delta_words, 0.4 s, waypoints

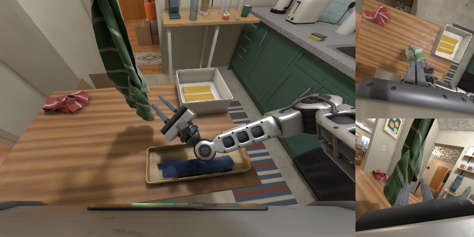R -64 294 275, -69 -22 69, 66 -59 47, 28. L -141 7 289, -10 97 22, 97 5 22, 2. Base. Head 0 54. Camera 1339, 0 81 58, 100 0 0

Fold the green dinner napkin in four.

R left 7 up 4 away 21 tipaway 0 L right 0 close 2 B500500500
